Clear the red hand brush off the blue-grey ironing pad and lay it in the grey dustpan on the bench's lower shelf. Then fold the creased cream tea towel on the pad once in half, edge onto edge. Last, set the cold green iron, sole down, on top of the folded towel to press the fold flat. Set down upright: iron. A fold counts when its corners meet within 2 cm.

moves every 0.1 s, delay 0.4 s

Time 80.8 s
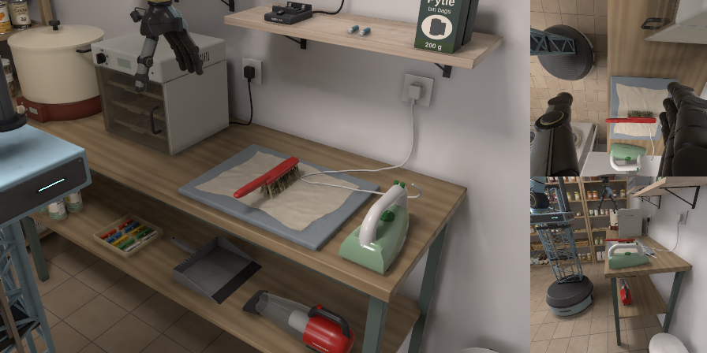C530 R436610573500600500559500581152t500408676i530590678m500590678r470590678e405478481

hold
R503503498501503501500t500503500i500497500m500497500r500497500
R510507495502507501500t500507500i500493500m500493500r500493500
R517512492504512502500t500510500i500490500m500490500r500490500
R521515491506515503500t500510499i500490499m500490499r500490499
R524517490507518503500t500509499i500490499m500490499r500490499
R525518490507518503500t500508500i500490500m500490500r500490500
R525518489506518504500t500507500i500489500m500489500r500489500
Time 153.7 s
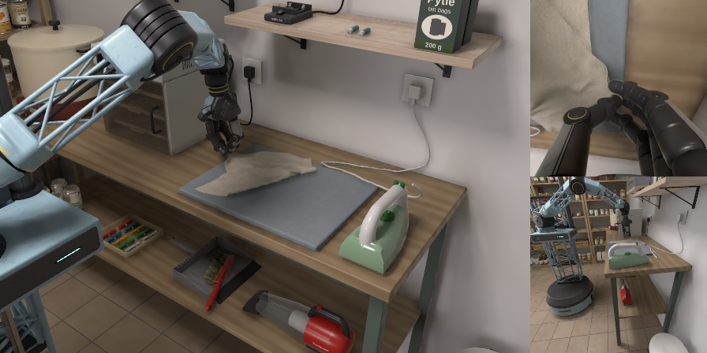C530 R472679605511599500420509560000t500494675i530492673m500514680r470492673e449565498

R501492469493491495500
R498490468494491494500
R495490468496491494500
R493490468497491495500
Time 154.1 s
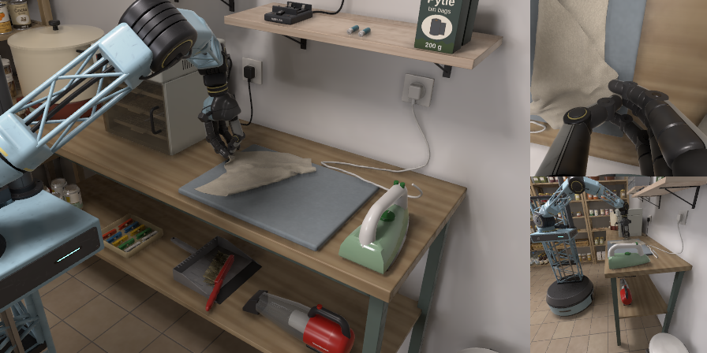C530 R473677598515599495417516553000t500494675i530492673m500514680r470492673e448563496

R492493469497491496500
R490495472497491496500
R489498476498491496500e492484484
R489500481499492497500
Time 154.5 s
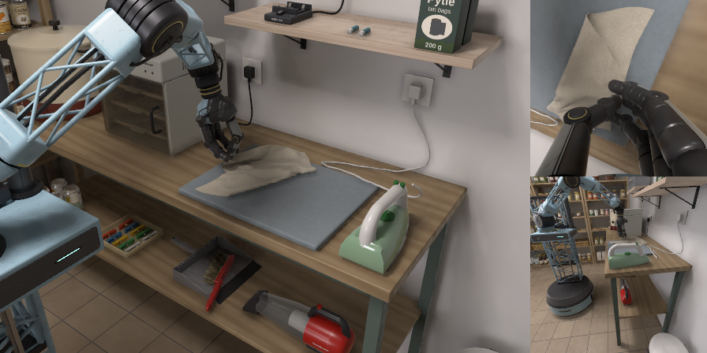C530 R472674585524596490412526540000t500494675i530492673m500515680r470492673e445553490

R493501487499495499500
hold
R499500499
hold
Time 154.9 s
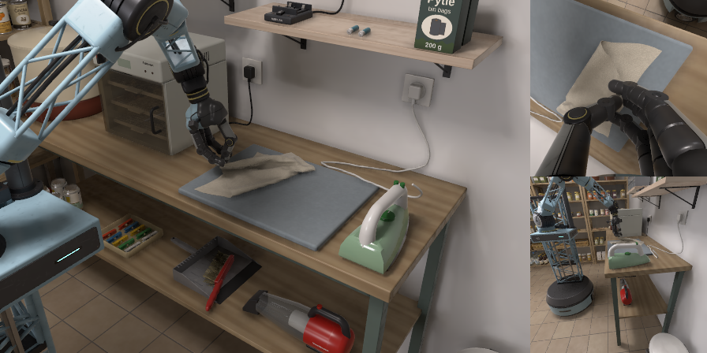C530 R468671574532594491409533527000t500494675i530492673m500515680r470492673e441544482

hold
hold
R505489502500499500500
R510478505
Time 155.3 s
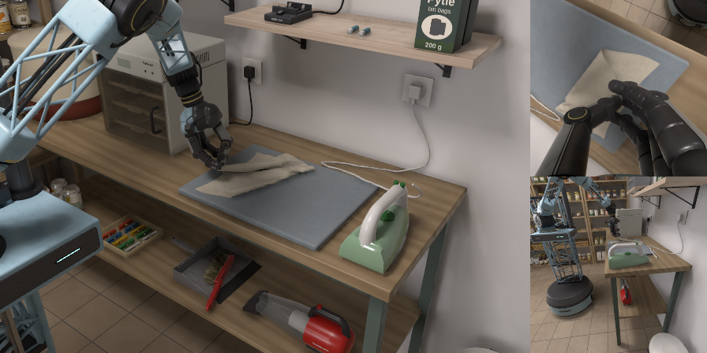C530 R467672571533594492409534522000t500494675i530492673m500515680r470492673e440542480

R514469506500499500500
R515468506500499500500
R516466506500498499500
R516466506
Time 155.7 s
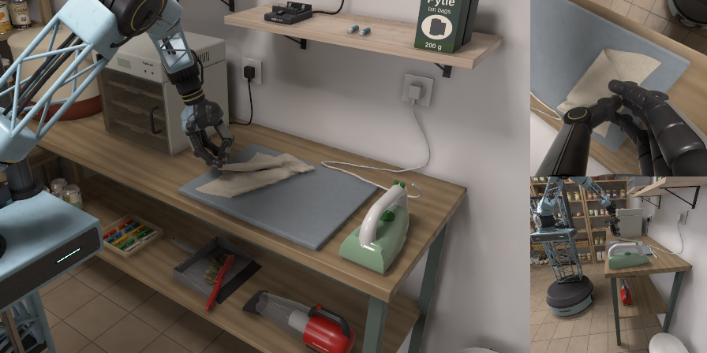C530 R468669571533594492409534522000t500494675i530492673m500515680r470492673e440542479

R517467507500498500500e500497494
R518469506500498500500e502499494
R518471504500497500500
R516474504500497500500
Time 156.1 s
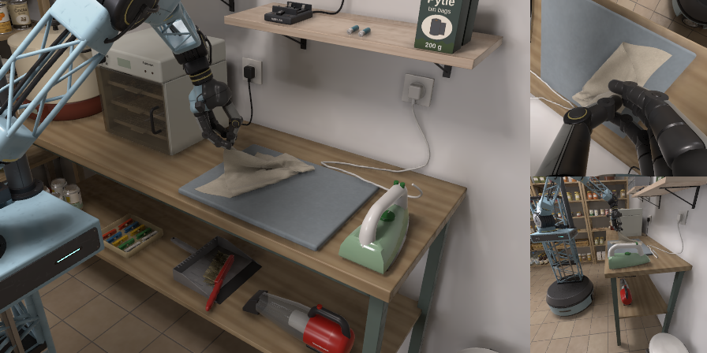C530 R474655574534594493408534520000t500494675i530492673m500515680r470492673e438539476

R514479503500497500500
R511484502
R506491501500499499500
hold
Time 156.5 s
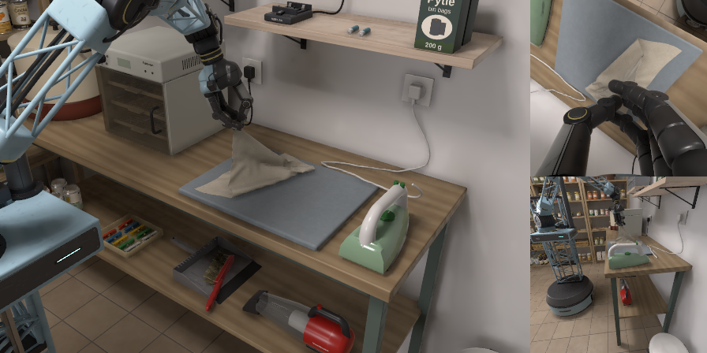C530 R482643576533594494407534517000t500494675i530492673m500515680r470492673e438538474

hold
hold
hold
hold
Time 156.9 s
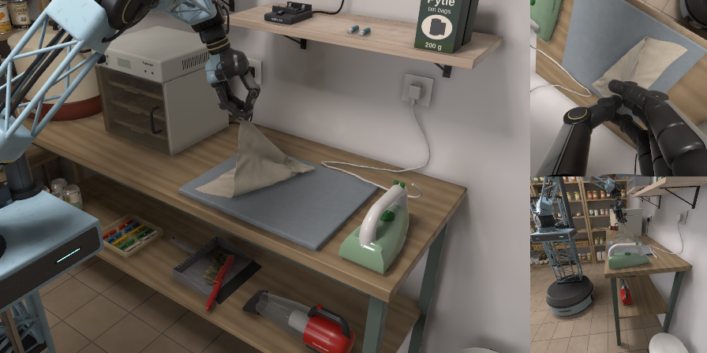C530 R486637577534594495407534515000t500494675i530492673m500515680r470492673e438537473

hold
hold
hold
hold
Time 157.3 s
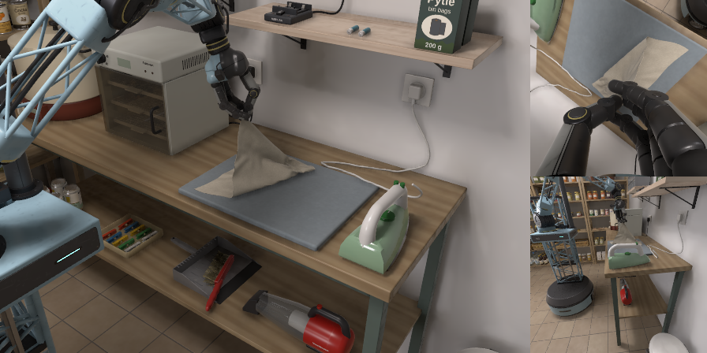C530 R486637577534594495407534515000t500494675i530492673m500515680r470492673e438537473

hold
hold
hold
R496502494500495500500
R493504487500489500500
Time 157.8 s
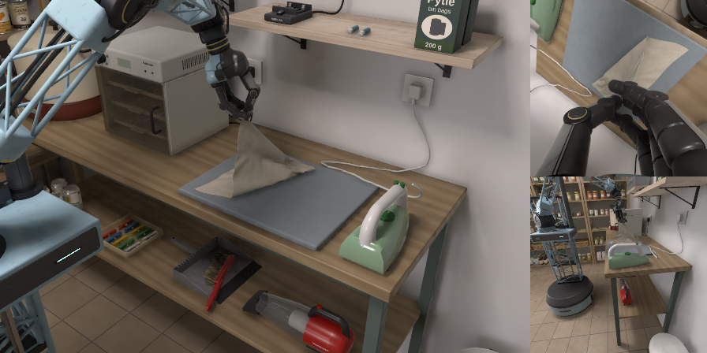C530 R486637577534594495407534515000t500494675i530492673m500515680r470492673e438537473

R490506480500486500500
R489508479500484500500
R489508480500483500500
R490507479500484500500e500493472
R491506481500486501500e501495474
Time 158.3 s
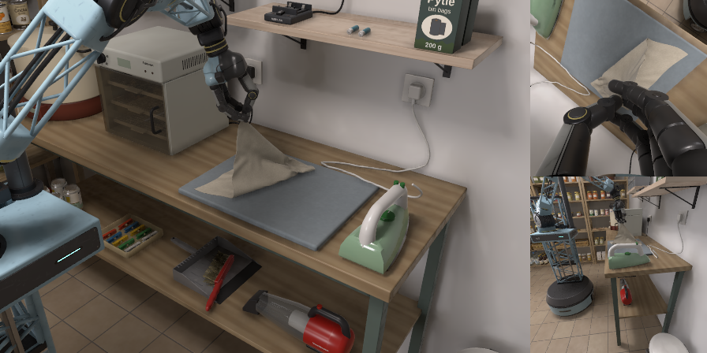C530 R485638576534594496407534510000t500494675i530492673m500515680r470492673e437535470

R492506484500488501500e500496479
R493505488500490501500
R494504490500492500500t500516491
R498502494500495500500
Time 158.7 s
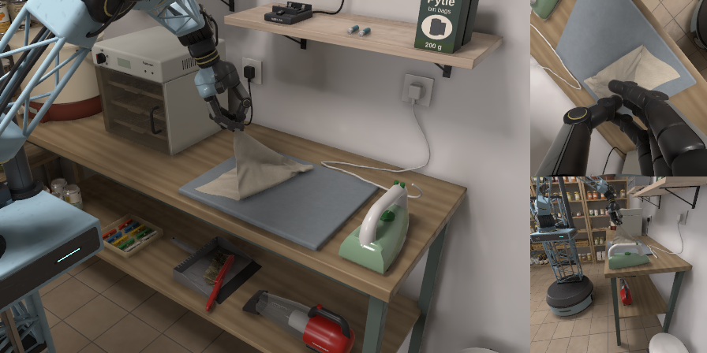C530 R480642567535594505408535486000t500495674i530492673m500515680r470492673e435531458

R499501498
hold
hold
hold
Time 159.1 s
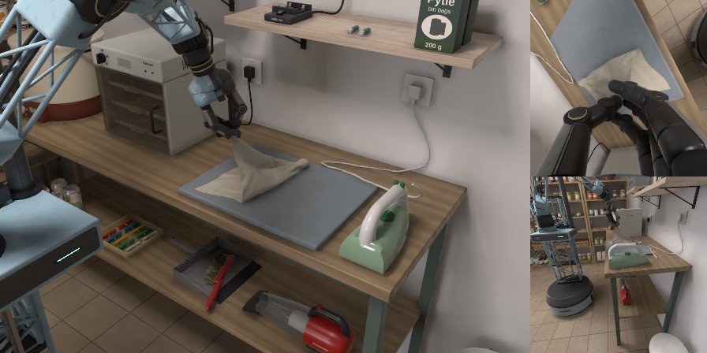C530 R477644561533594511411535472000t500495674i530492673m500515680r470492673e435529451

hold
R503503497500495500500
R506508494500490500500
R508511490500486500500
R508513490500484500500
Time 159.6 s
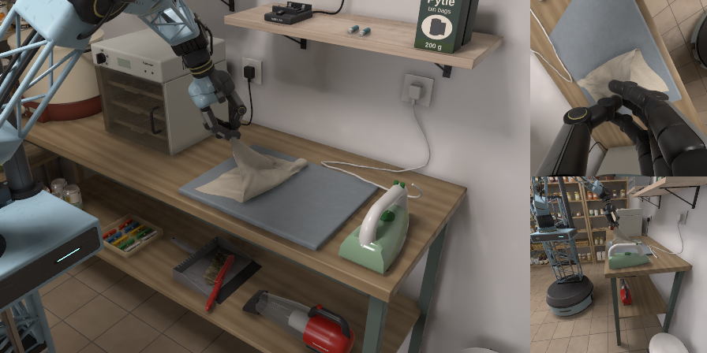C530 R477644561533594511411535470000t500495674i530492673m500515680r470492673e435529450

R505516490500483500500
R500521490500485500500
R489523494
R478523498500499500500e501502506
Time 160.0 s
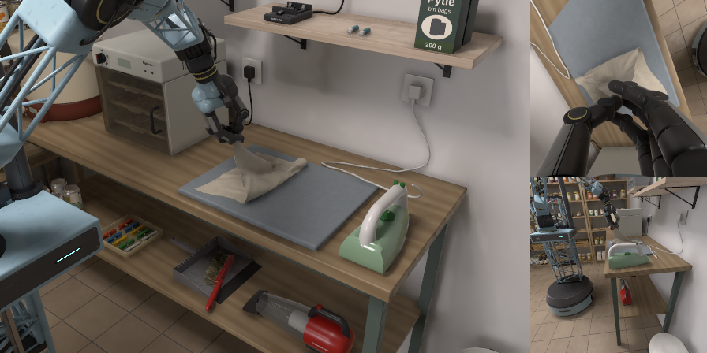C530 R479647559531594515415535460000t500495674i530492673m500515680r470492673e438531446

R473520501500504500500
R475517502500506500500
R480512502500506500500
R484509501500505501500
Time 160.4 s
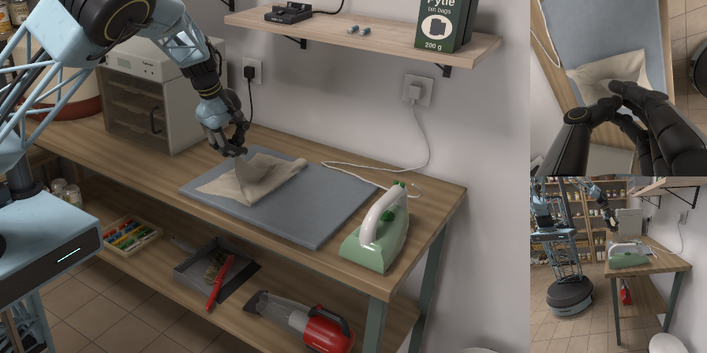C530 R479655555528594521425535444000t500495674i530492673m500515681r470492673e442535441

R491505501
hold
hold
hold
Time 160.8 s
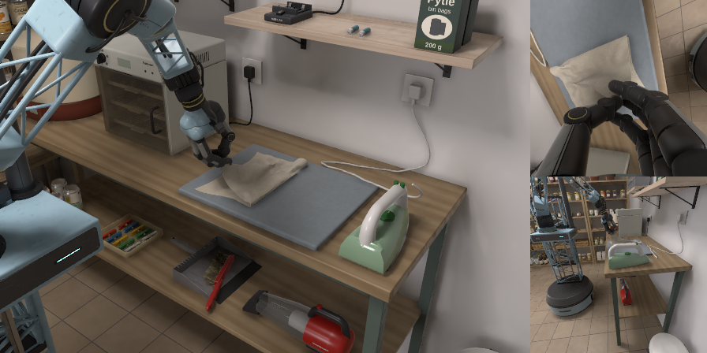C530 R469663556529594518421535449000t500495674i530492673m500515681r470492673e440534447

hold
hold
R499501500500501499500
R493507500500505499500
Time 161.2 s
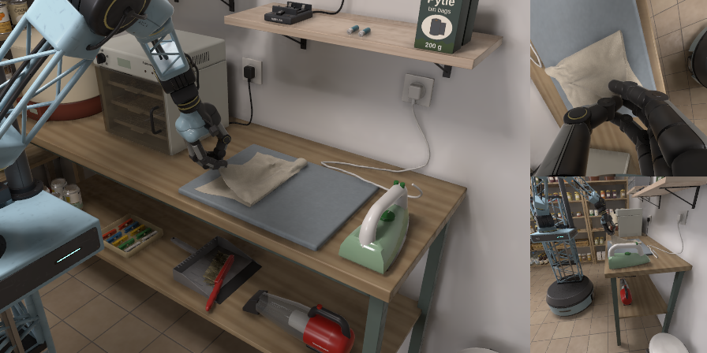C530 R466664556529594518420534451000t500495674i530492673m500515681r470492673e440533448

R486514502501509499500
R483519503501512499500
R482520503500513498500
R482520503500513498500
R482519503501513499500
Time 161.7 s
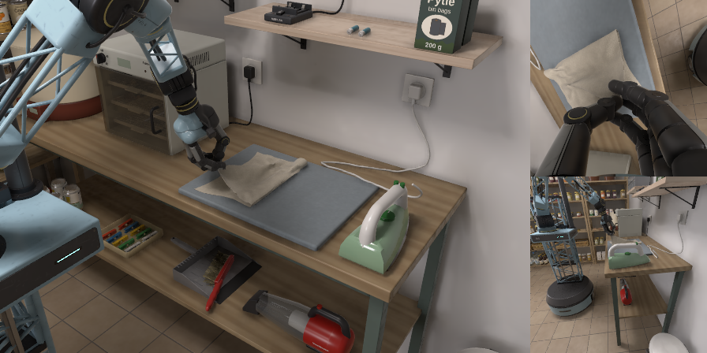C530 R464666556530594517418535455000t500495674i530492673m500515681r470492673e439533450

R484518502500512499500
R486516502500511499500m500481492
R490513503500509500500
R492510502500507500500e505508512
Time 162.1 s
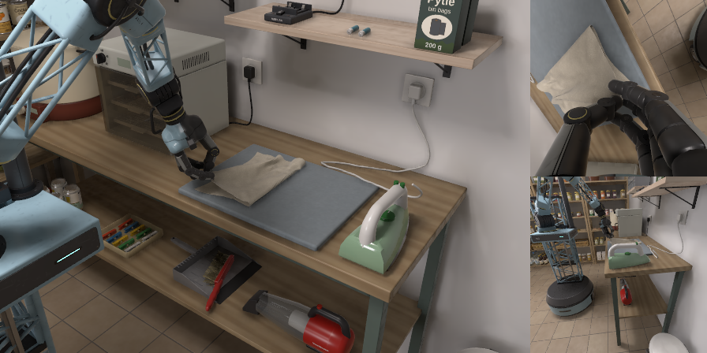C530 R457674558535593511412537471000t500495674i530492673m500515681r470492673e437533461

hold
hold
hold
hold
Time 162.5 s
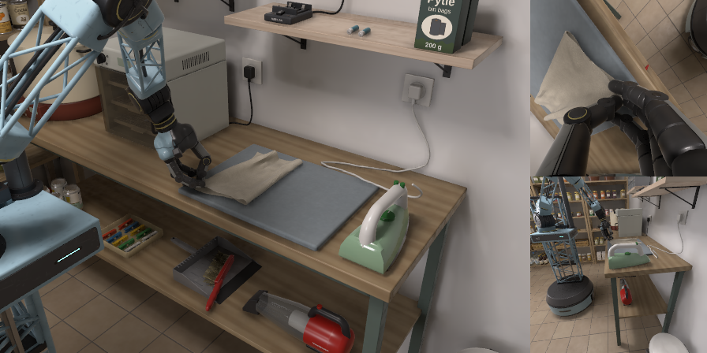C530 R453681559537593506409538485000t500495674i530492673m500515680r470492673e437536471

hold
R496500500499500506500
R494500499498500512500t500511493i500505501m500485493r500505501
R496500499498500514500t500496498i500516503m500497496r500516503
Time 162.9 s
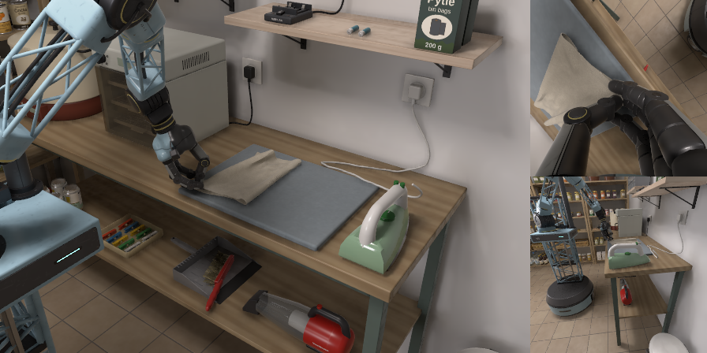C530 R452681559538593506408538487000t500495674i530492673m500515680r470492673e438537472

R497500499498500515500t500481502i500522504m500508498r500522504
R498499500498500515500t500477503i500527504m500510499r500527504
R499499500498500515500t500478503i500521503m500511500r500521503
R500498500498500515500t500489501m500506500r500513501
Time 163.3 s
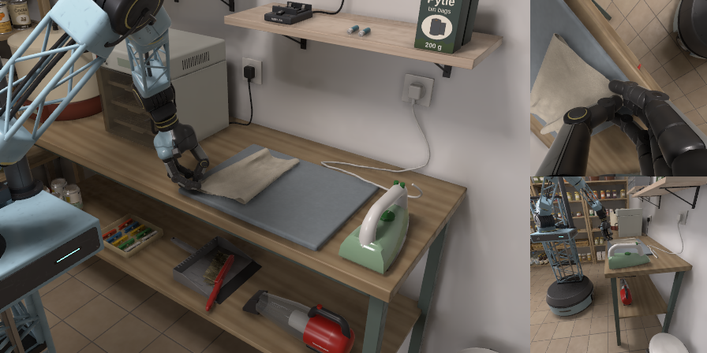C530 R450682559528596504405528486000t500495674i530494674m500516680r470494674e440539470

R499498500498500514500t500496500i500506500
R498499499498500509500
R497500499
R496500499
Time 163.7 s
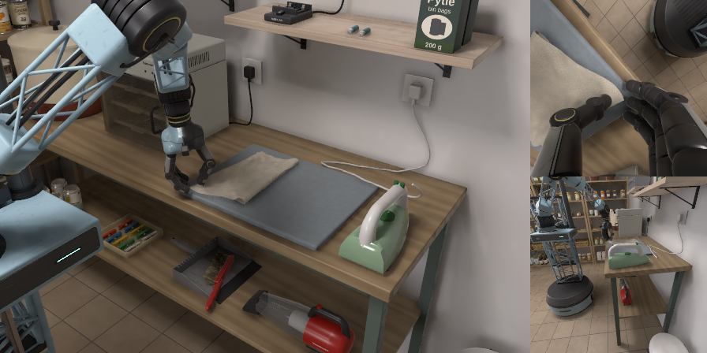C530 R449681559507600501401508485028t500474676i530522678m500525678r470522678e449546463

R497500499
hold
hold
R500485501501503499500
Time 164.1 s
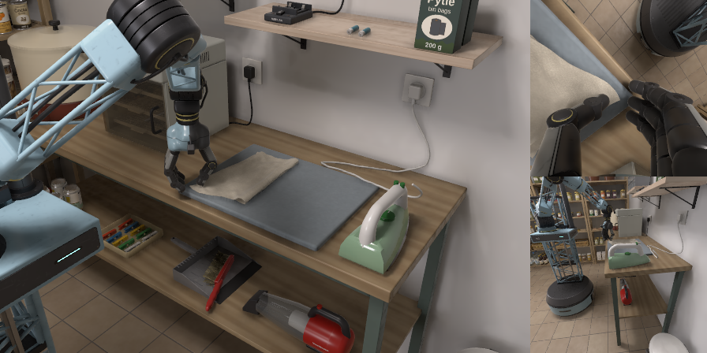C530 R448681559497600499401497485031t500472676i530525678m500526678r470525678e455552460

R503472504501507498500
R510468515503511497500
R518475528504515497500e492492508
R526486539506517497500e498502517
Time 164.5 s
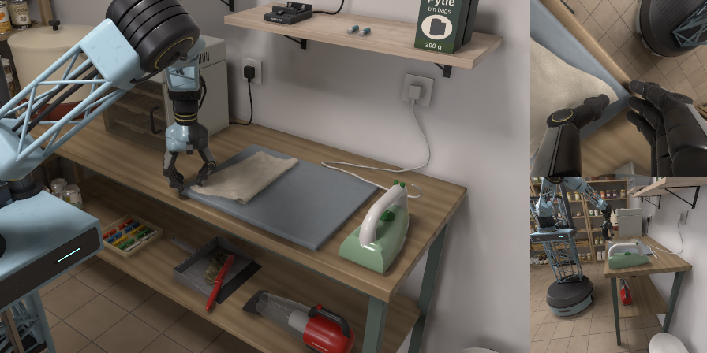C530 R447681558497600499401497486031t500472676i530525678m500526678r470525678e455552460

R529495544508517497500e502508522
R530500547509517497500e502511525
R531501547509517497500
R531500547509517497500
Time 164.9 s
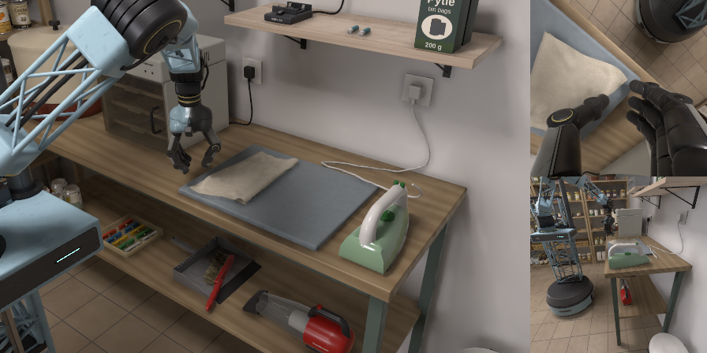C530 R453669567501600504400501503031t500472676i530525678m500526678r470525678e450546460

R531500546509517497500
R529500544508516497500
R526500540508515497500
R523500535507513497500e498511523
